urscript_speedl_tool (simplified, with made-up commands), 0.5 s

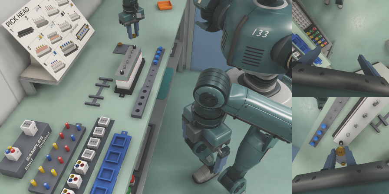R -95 660 1085, 0 100 0, -79 0 -61, 26. L 107 557 368, 0 100 0, 51 0 -86, 110. Base. Camera 822, -4 70 71, 100 6 0

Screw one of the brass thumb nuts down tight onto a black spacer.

right: speedl(in_tool([0.005, 0.001, 0.010, 0.00, 0.00, 0.00]), a=5)
right: rq_move(221)
left: speedl(in_tool([0.000, 0.000, 0.000, 0.00, 0.00, 0.00]), a=5)
left: rq_move(0)
set_base([0.000, 0.000, 0.000])
